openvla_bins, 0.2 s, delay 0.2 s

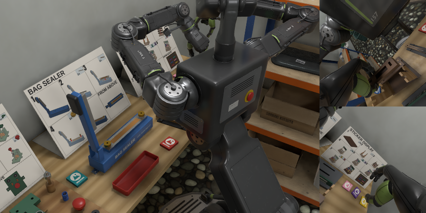R 202 -350 1583, -14 65 74, -82 -49 28, 45, tips 15 17 124, 24 77 125, 6 76 125, -10 40 66, -21 39 59. L 160 -206 1463, 7 58 82, -75 -51 42, 24, tips 15 -29 124, 23 -68 125, 7 -68 125, -10 -43 56, -22 -42 51. Base. Camera 946, 0 -80 -60

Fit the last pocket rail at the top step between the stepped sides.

128 128 128 128 128 128 118 128 128 128 128 128 128 128 128 128 128 128 128 128 128 128 126 146 144 126 129 125 23 128 128 128 128 128 128 128 128 128 128 128 128 128 128 128 128 128 128
